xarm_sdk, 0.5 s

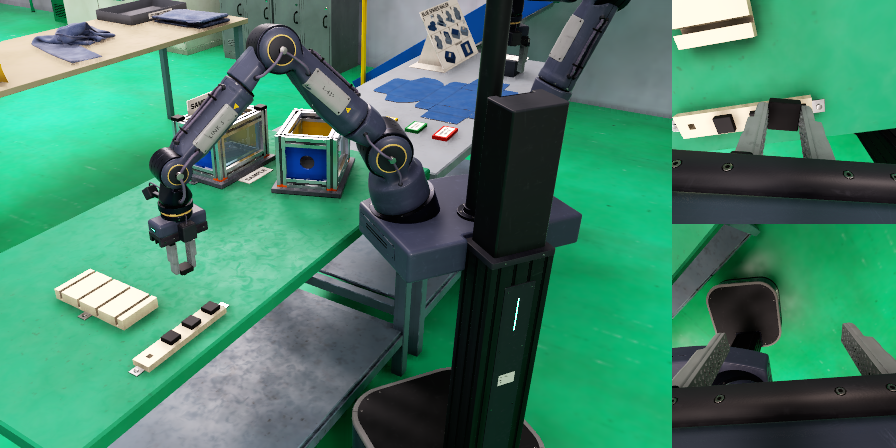R 332 -295 352, 0 0 -100, 0 -100 0, 110. L 43 678 120, 0 0 -100, 36 -93 0, 29. Base. Camera -1194 837 888, 81 -33 -49, -38 -92 0
right.set_servo_cartesian([332.1, -294.5, 351.5, 179.9, 0.1, 0.0])
right.set_gripper_position(850)
left.set_servo_cartesian([42.5, 677.8, 120.5, -179.8, 0.0, 21.1])
left.set_gripper_position(223)
base.move(0.0, 0.0, 0.0)

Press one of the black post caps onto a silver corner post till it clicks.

right.set_servo_cartesian([332.1, -294.7, 351.5, 180.0, 0.1, 0.0])
left.set_servo_cartesian([143.4, 599.2, 145.5, -180.1, 0.1, 9.2])
left.set_gripper_position(152)
